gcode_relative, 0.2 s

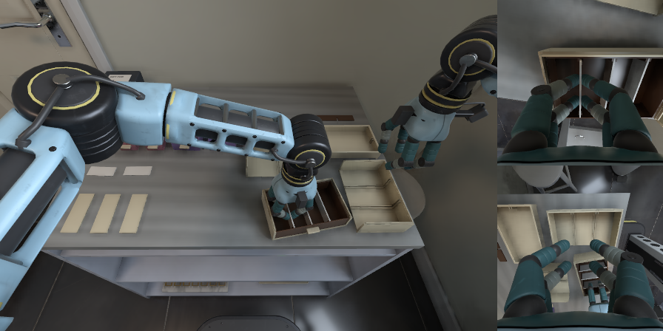R 437 -305 159, 0 0 -100, -100 0 0, 27, tips 18 -22 131, 19 22 131, -19 22 131, -19 -22 131. L 379 -91 43, 0 0 -100, 18 -98 0, 0, tips 19 7 130, 19 -6 130, -19 -6 131, -19 7 131. Base. Head 0 53. Camera 128 -2 535, 60 0 -80, 0 -100 0

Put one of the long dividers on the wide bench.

T1 G91 G1 X0.0 Y0.0 Z0.0 A0.0 B0.0 C0.0 S27.1
T2 G91 G1 X-0.1 Y0.0 Z4.0 A0.0 B0.0 C0.0 S0.6
